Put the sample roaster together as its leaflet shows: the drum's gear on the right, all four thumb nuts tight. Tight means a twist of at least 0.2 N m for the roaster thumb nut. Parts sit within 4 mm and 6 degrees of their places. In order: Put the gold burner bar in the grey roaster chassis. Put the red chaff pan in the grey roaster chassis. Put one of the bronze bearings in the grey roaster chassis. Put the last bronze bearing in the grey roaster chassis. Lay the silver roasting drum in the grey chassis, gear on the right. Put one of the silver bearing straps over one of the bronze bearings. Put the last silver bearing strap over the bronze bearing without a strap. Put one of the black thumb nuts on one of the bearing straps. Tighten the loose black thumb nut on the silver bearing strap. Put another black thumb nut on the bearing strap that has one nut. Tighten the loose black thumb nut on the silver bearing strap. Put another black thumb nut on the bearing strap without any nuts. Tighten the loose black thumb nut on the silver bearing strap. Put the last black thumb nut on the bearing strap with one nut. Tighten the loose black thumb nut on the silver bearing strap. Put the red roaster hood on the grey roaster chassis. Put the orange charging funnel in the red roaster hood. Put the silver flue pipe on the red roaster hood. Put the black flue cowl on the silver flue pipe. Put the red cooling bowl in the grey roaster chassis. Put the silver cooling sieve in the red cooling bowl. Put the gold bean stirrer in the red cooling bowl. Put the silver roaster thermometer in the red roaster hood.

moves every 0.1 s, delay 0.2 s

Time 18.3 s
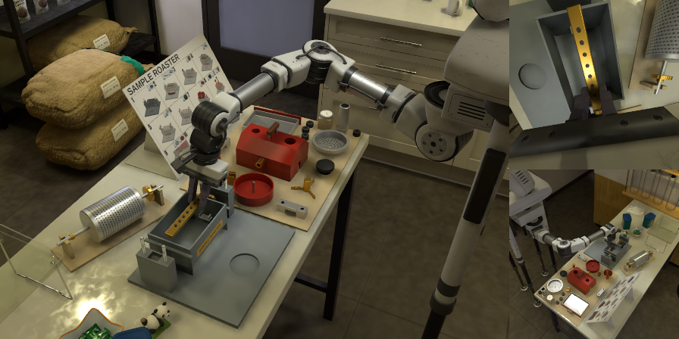C538 R467705484481598491411487545019e543645553

R500510500
R500516501
R500522501
R500522500
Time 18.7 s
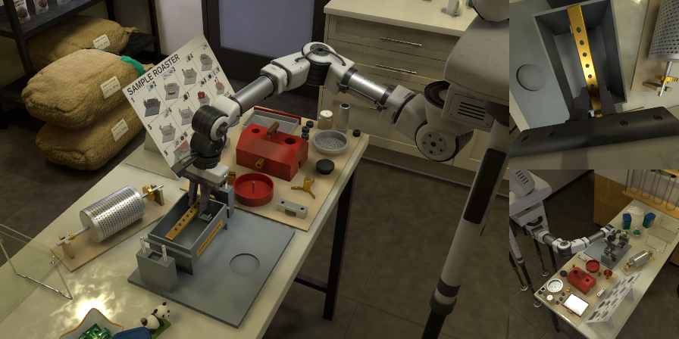C538 R467709484482598490411488545019e542647553

R500517500
R500511500
R500507499
R500503499
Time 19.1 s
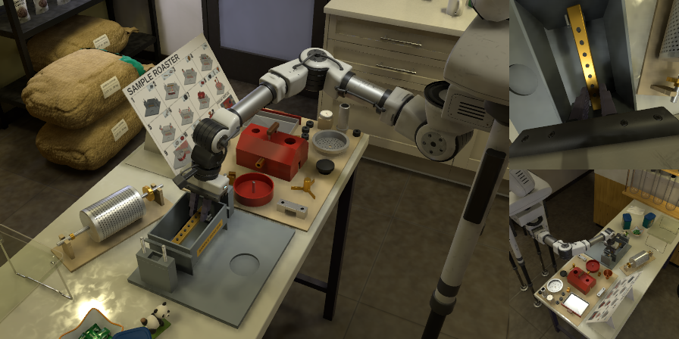C538 R467718484482598490411488545019e542651554

hold
R501501500
hold
hold
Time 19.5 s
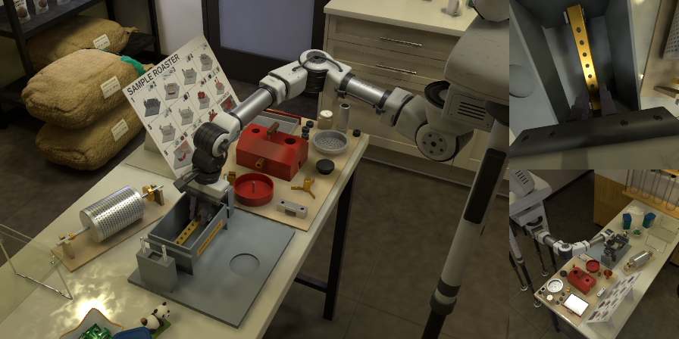C538 R467719484481598490412488545019e541652554

R500501500499500498500
R500502500498500496500
R500504500497500494500
R500505500496500493500
